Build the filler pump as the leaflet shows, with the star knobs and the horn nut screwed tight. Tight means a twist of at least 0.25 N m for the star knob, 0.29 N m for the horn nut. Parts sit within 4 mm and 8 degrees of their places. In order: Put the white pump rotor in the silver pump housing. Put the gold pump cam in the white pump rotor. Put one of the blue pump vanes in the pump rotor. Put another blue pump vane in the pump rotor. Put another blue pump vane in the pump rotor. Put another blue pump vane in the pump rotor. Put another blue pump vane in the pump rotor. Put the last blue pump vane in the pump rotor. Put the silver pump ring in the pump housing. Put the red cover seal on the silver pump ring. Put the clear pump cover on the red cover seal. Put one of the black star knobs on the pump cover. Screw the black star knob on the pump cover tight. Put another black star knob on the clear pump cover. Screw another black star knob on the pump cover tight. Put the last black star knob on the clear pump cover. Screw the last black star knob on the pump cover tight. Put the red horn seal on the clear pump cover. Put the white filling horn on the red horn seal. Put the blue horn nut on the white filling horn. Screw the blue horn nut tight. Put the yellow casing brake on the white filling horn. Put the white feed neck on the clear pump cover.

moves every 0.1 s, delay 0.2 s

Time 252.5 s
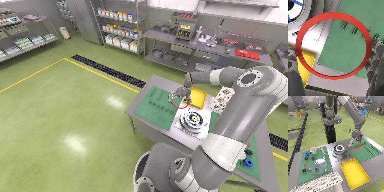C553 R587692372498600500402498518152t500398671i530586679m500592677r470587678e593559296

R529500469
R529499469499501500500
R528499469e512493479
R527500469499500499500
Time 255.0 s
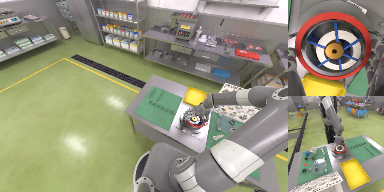C553 R617707338499600498402499518152t500398670i530586679m500592677r470586679e608559280

R500501501501500501500
R500502500
R501502500501500501500
hold
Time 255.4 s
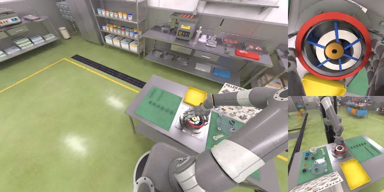C553 R617708338498600499402498518152t500398670i530586679m500592677r470586679e609560280

hold
R500501500
R499501500500500501500
hold
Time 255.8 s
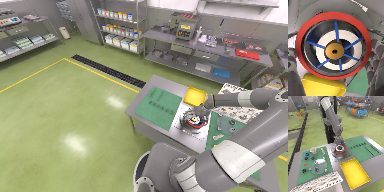C553 R617709338497600500402497518152t500398670i530586679m500592677r470586679e610560279

hold
hold
R500500500
hold
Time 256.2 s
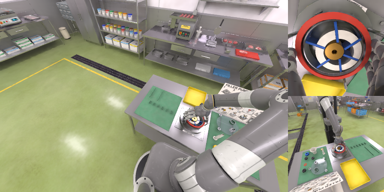C553 R617709338496600500402496518152t500398670i530586679m500592677r470586679e610561279

hold
R500501499
R499501500500500501500
R499501500
R500501500
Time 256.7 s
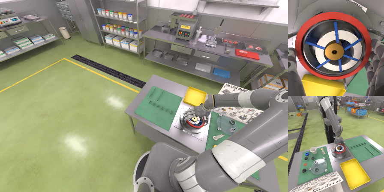C553 R617709338495600500402495518152t500398670i530586679m500592677r470586679e611561279

R500501500
hold
R500500500500500501500
hold
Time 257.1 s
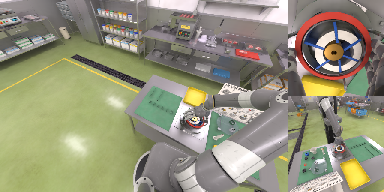C553 R616710338495600500402495518152t500398670i530586679m500592677r470586679e611562279

hold
R500500500
hold
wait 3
R499500500
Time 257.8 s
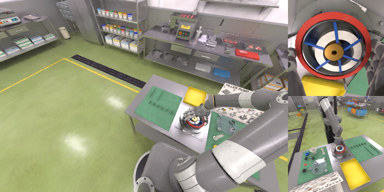C553 R616710338494600500402494518152t500398670i530585679m500592677r470586679e611562278

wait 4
R500501500t500505503i500497501m500501500r500496501
Rt500501500i500500501m500501500r500500501
Rt500499500i500502500m500501499r500502500
Rt500498499i500503500m500502498r500503500
Rt500497498i500503499m500504497r500503499
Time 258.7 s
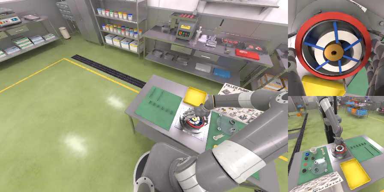C553 R616710338494600500402494518152t500397670i530587679m500593677r470588679e611562279

Rt500496497i500510496m500509495r500509496
Rt500492493i500517490m500516489r500515490
Rt500493495i500516490m500513491r500515490
Rt500496497i500511492m500506496r500511492
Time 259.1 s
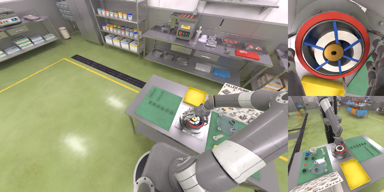C553 R616710338494600500402494518152t500392667i530597675m500602671r470597675e611562279

Rt500499500
Rt500501500
hold
Rt500501500
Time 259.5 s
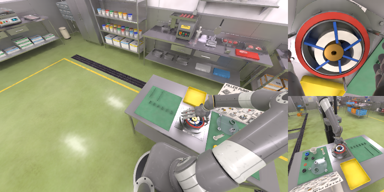C553 R616710338494600500402494518152t500390664i530608667m500608667r470608667e611562279

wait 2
R499493500500501499500t500496496i500505496m500504496r500505496
R499485500500502498500
R499478499500503498500t500496497m500504497r500504497
R500475498500503498500
R500474499500503498500
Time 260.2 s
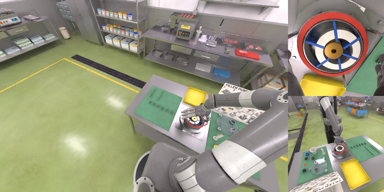C553 R616705338496600500402496520152t500387661i530612664m500611664r470612664e608557277

R500474500499503498500
R499478501499503498500
R499484501
R500491500500501500500
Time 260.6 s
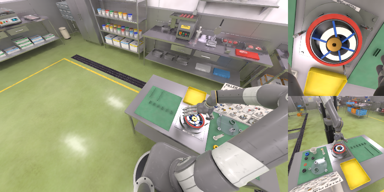C553 R616694338499600500403499525152t500385660i530613663m500613663r470612663e602550273

R501497500500501500500
hold
hold
R505500499500503500500
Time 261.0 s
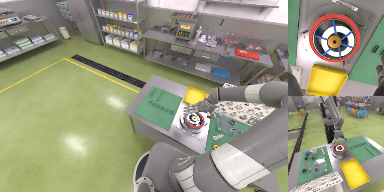C553 R616691338500600500404500527152t500385660i530613663m500613663r470612663e600549272

R511499499500507500500
R515499499500511500500
R518498498500514500500
R522497498500516500500
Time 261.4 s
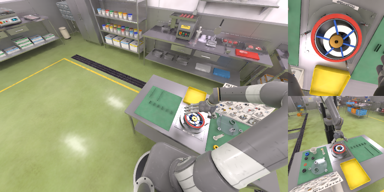C553 R619691337500600500406500534152t500385660i530613663m500613663r470612663e601549272

R524497497500517500500
R525497497500517500500
R525497498500517500500
R524497498500518500500e507505498
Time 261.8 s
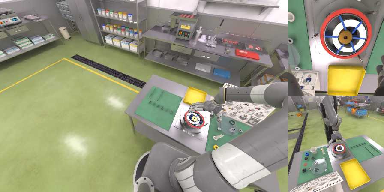C553 R628689336500600500415500553152t500385660i530613663m500613663r470612663e602550271

R524498498500518500500
R525498499500517500500
R525498499500517500500
R525498498500517499500
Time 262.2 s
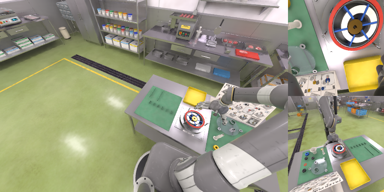C553 R640688335499600500436500577152t500385660i530613663m500613663r470612663e606553271

R526498498500518499500
R526498498500518500500
R525499497500517500500
R526500496500517500500
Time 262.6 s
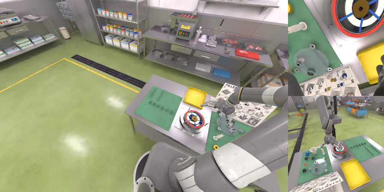C553 R651687334500600500459500591152t500385660i530613663m500613663r470612663e609555272

R526500496500517500500
R528501495500518499500
R529502495500518499500
R529503495500517500500
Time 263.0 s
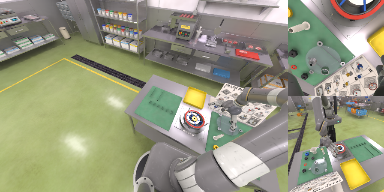C553 R662687332499600500485500599152t500385660i530613663m500613663r470612663e612559273

R529503495500517500500
R528503495500517500500
R528504495500518499500
R528504495500518499500
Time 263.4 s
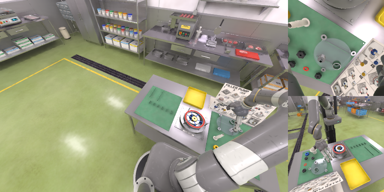C553 R675688330499600500512500599152t500385660i530613663m500613663r470612663e616565275

R529504495500517500500
R529505496500517500500
R527506496500517499500
R522511496500514499500
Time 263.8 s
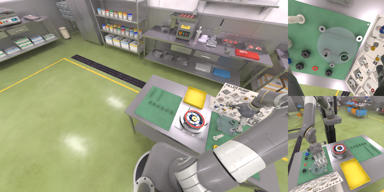C553 R687690328499600500539501592152t500385660i530613663m500613663r470612663e621573277

R517517497500511499500
R511524498500507499500
R505527500
R501525500
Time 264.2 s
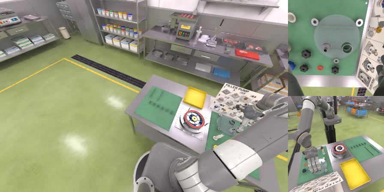C553 R696696326500600499557501582152t500385660i530613663m500613663r470612663e625582279

R500519500501500500500
R500510500
hold
R500500500500500499500
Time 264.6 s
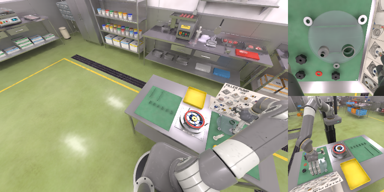C553 R697706326499600500558501581152t500385660i530613663m500613663r470612663e627587280

hold
hold
R500503500
R499508500
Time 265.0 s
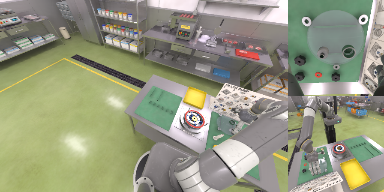C553 R697707326500600500558500581152t500385660i530613663m500613663r470612663e627587280

R499512500
R500514499
R500517499501500499500
R499520499
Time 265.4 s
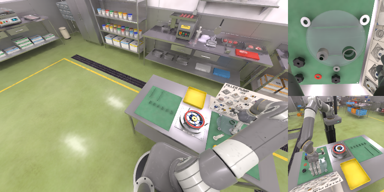C553 R697710326500600500558500581152t500385660i530613663m500613663r470612663e628588280

R499519500
R499519500
R500517500501500499500
R500515500
